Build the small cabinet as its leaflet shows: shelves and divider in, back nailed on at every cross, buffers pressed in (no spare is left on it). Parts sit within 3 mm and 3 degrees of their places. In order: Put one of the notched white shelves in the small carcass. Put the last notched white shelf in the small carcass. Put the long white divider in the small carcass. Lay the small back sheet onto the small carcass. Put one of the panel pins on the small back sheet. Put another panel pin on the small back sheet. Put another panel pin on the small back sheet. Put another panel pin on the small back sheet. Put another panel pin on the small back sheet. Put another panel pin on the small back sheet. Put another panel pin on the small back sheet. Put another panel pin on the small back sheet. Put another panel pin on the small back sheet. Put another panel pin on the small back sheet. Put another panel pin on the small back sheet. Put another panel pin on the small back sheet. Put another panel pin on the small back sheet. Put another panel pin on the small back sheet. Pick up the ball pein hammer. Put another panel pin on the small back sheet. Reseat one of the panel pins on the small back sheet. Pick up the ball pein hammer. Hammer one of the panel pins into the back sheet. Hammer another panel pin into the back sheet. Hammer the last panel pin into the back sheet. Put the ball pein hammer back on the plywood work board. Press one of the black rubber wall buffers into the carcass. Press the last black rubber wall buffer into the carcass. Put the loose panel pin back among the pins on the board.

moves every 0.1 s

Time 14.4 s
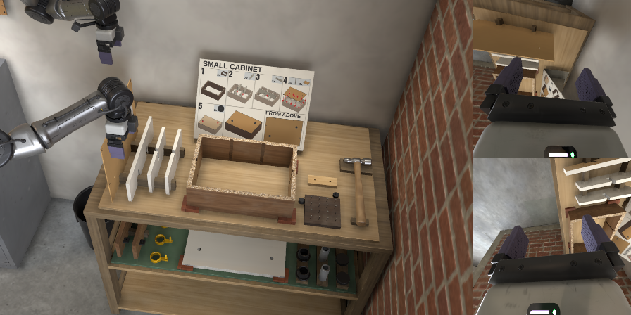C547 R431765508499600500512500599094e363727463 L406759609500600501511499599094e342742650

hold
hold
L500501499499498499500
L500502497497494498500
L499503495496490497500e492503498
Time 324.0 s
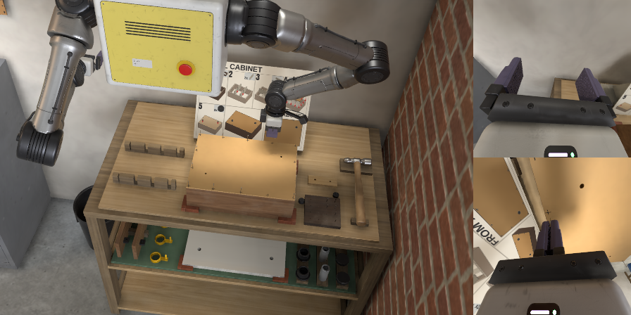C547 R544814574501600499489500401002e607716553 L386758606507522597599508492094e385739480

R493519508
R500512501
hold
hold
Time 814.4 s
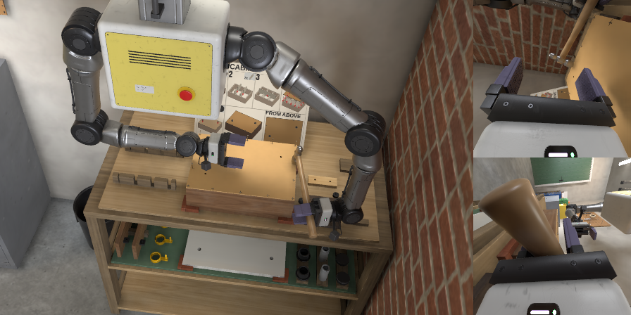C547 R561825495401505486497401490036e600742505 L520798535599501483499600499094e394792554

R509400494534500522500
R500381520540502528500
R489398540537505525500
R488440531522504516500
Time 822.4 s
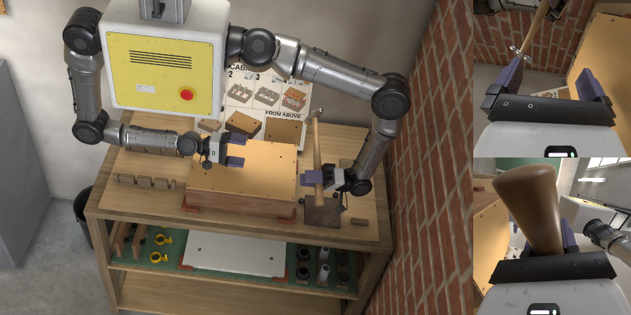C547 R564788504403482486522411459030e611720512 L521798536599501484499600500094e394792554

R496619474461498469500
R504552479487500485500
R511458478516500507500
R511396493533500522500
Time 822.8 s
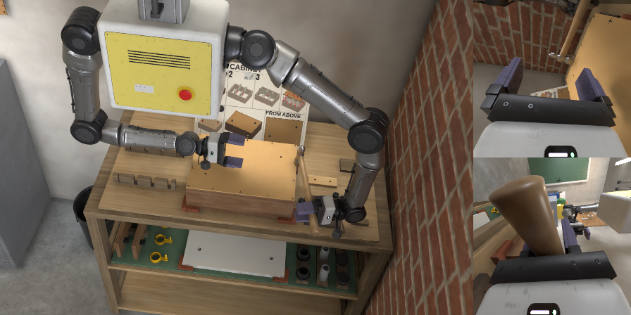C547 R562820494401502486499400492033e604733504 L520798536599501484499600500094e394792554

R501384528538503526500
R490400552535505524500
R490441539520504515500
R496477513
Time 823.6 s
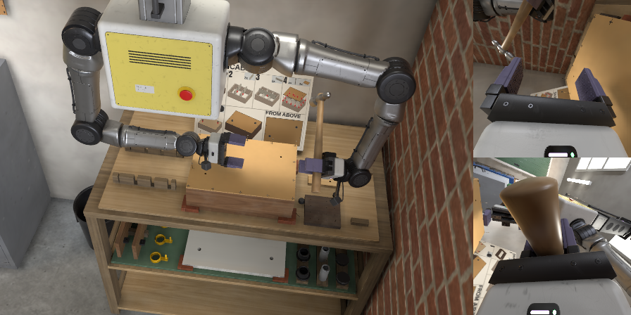C547 R562776506404475486529421447030e615708522 L520798536599501484499600499094e394792554

R499546488486496487500
R498594477468493475500
R495623471457496469500
R496618474461499469500
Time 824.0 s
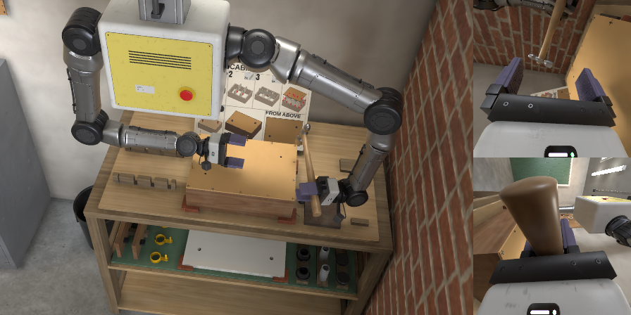C547 R562800499402490485513403478030e607728507 L521798535599501483499600499094e394792554

R504546478489500487500
R513451477518500510500
R512395496533500523500
R500387533537504526500
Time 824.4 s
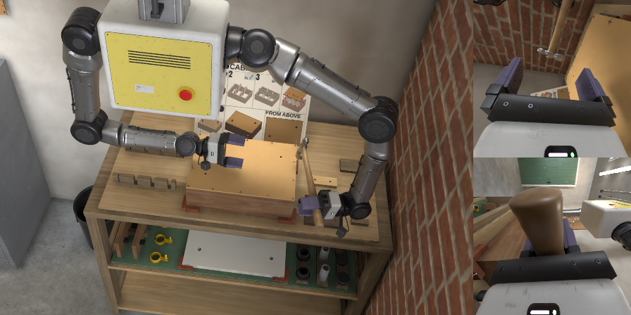C547 R564800490401492485512404474030e609723507 L520798535599501483499600499094e394792554

R488406556533505523500
R489445539520504515500
R496479512
hold
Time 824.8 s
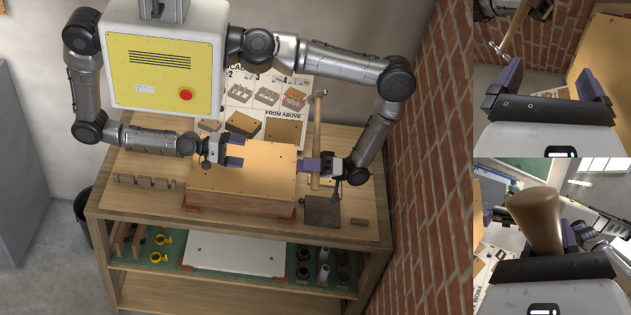C547 R561776506404476485528420446030e615707523 L520798536599501484499600500094e394792554

hold
R502547488486496488500
R504595474468493476500e479560447
R500621467457496470500
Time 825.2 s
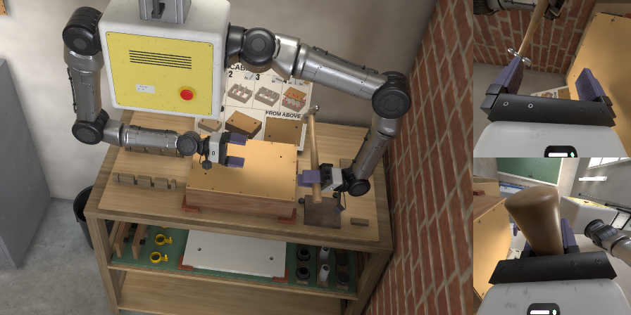C547 R562793500402486486518406471030e611719511 L521798536599501483499600499094e394792554

R499618473461498469500
R505551478487499485500
R513459478516499508500
R513398494534500523500
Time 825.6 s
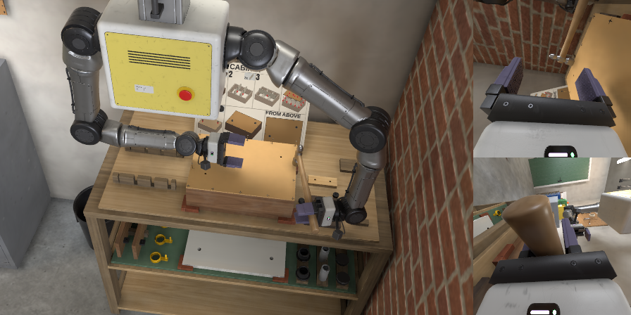C547 R563813491401500486502401489032e604732503 L520798536599501484499600500094e394792554

R501387531539504527500
R490403555536506524500
R490443540521504515500
R496479513
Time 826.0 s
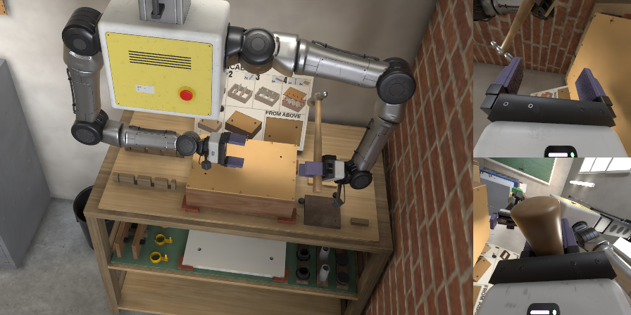C547 R562776504404477485527420447031e615707523 L520798536599501484499600500094e394792554

R499496499501501502500
hold
R501501499
R503507490502499500500
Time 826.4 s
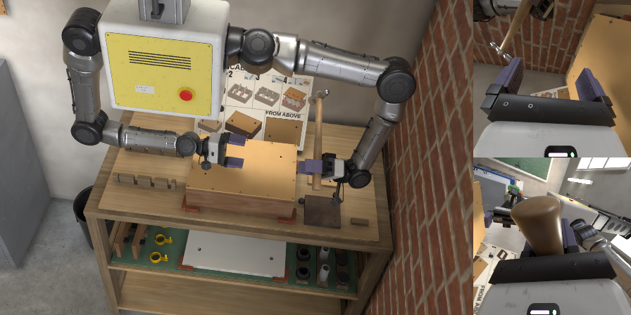C547 R562776504404475486528419448031e615708522 L520798536599501484499600499094e394792554

R504510484
R503507488
R501515495497499495500
R500550492482495485500e491528477
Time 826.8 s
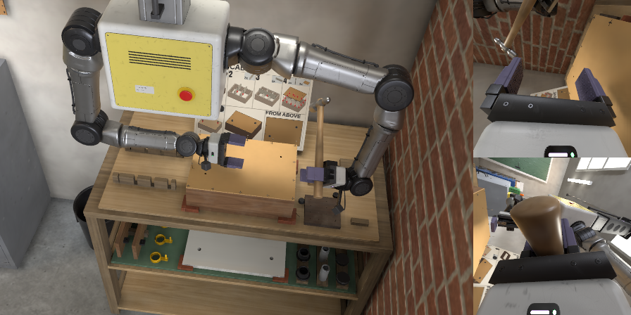C547 R563780499404476486528417451031e614712518 L520798535599501483499600499094e394792554

R498588485467494474500
R496613481458496468500
R498593484467499473500
R506510488502501496500
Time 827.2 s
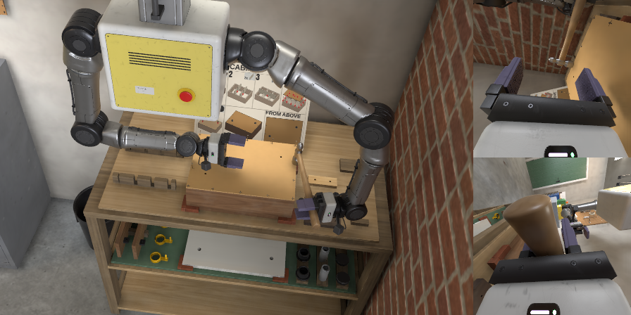C547 R562815494401500485500400500033e604735504 L520798535599501483499600499094e394793554

R515439494526498515500
R522439517537494517500
R521477546540491511500
R519502562540490506500
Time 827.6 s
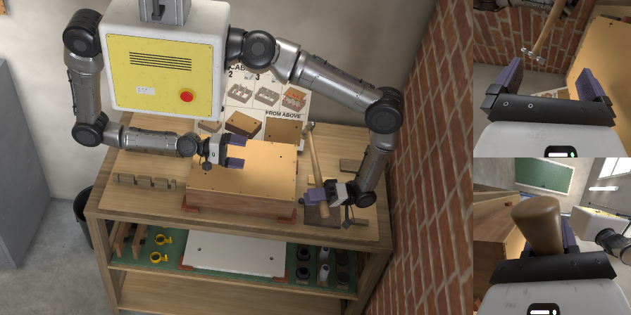C547 R568802496402494480513408463031e610724511 L521798535599500483499600499094e394793554

R517507557535490504500
R513503534521494502500
R505500512508498501500
hold
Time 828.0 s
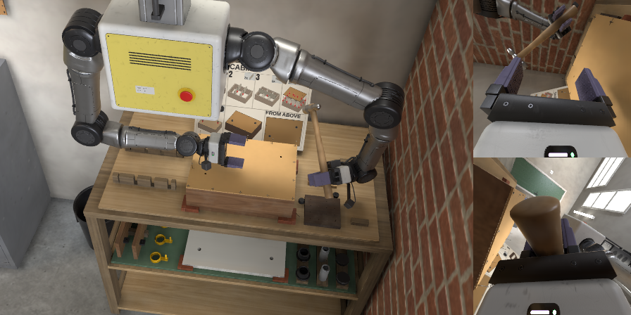C547 R574804515405501468522428434031e611724515 L521798535599501483499600499094e394793554

hold
R501512501482501493500
R503524502461500486500
R502533500447500482500
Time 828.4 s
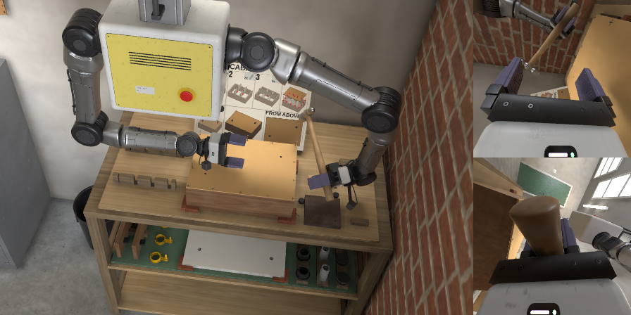C547 R574809515405500468514410458031e609729514 L521798535599501483499600499094e394793554

R502530499455500484500
R503506497493500496500
R503478497529500508500
R499450502548500516500
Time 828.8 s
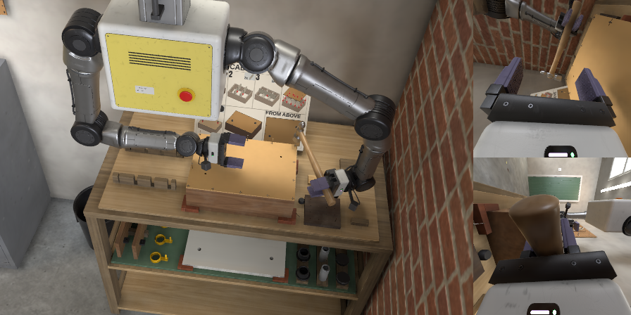C547 R575812514405501468509404473031e608732514 L520798535599501483499600499094e394793554

R494436509550500517500
R494453509532500511500
R496480505
hold
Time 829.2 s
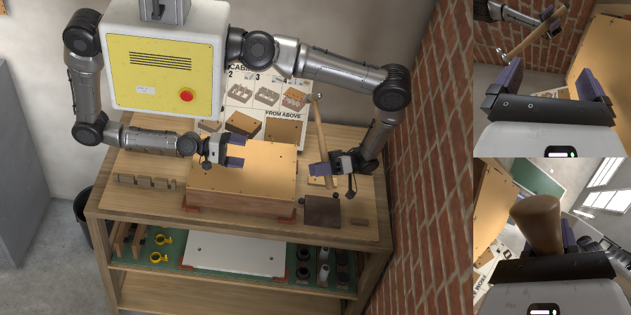C547 R573794517405501468521429433031e614714521 L521798536599501484499600499094e394793554

R499499499
R502503500499499499500
R503525496482500493500
R501550491463500487500
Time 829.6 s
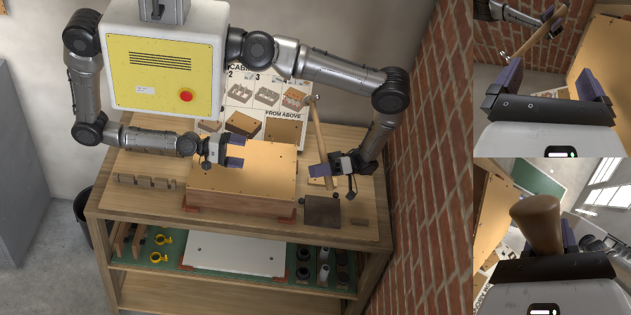C547 R574798516405501468519420443031e613717519 L521798536599501484499600499094e394793554

R500566490450500483500
R501561495455500484500
R505514498493500496500
R506459497527500510500
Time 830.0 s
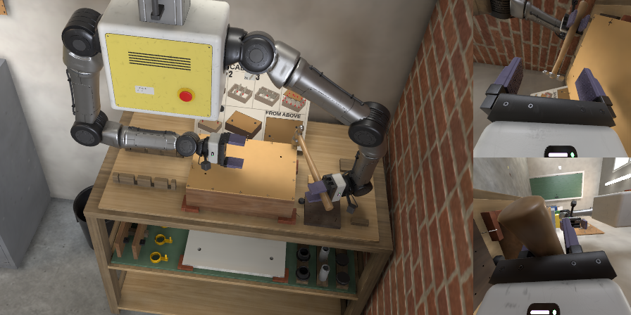C547 R574817514405500469505401486033e605738513 L520798535599501483499600499094e394793554

R501405504539503526500
R491378514536505537500
R490407515523504529500
R494459508509502514500
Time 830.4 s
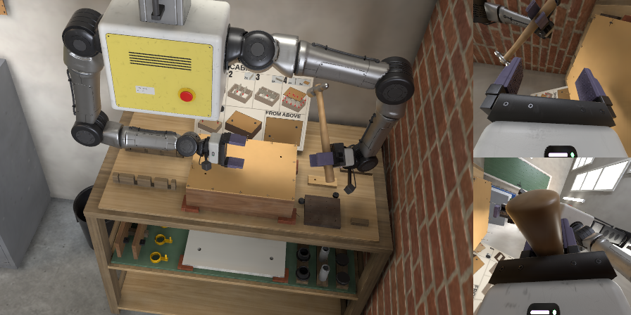C547 R572779517407479469536426444031e616708526 L521798536599501484499600499094e394793554

hold
hold
R504546499488497485500
R507593496473494471500
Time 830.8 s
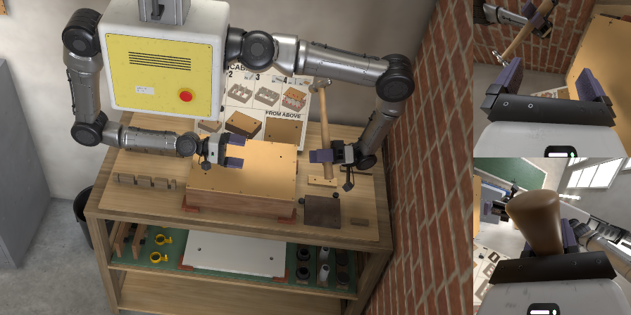C547 R573783517407480469534421449031e615711523 L521798536599501484499600499094e394793553

R505617491464496465500
R503616491468498465500
R507560493487500481500
R511465492514500509500
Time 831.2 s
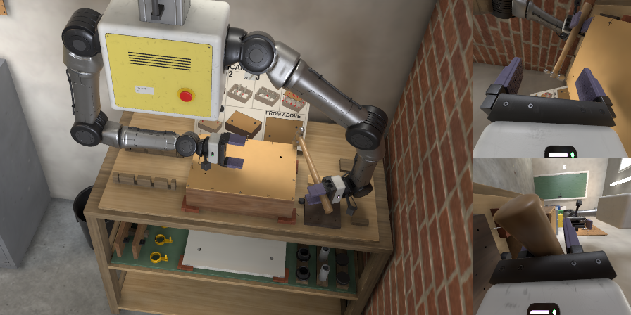C547 R574822514405504469500401488036e603742512 L520798535599501483499600499094e394793554

R507396499531501529500
R496375514538504537500
R487401521532506531500
R490449514517504517500
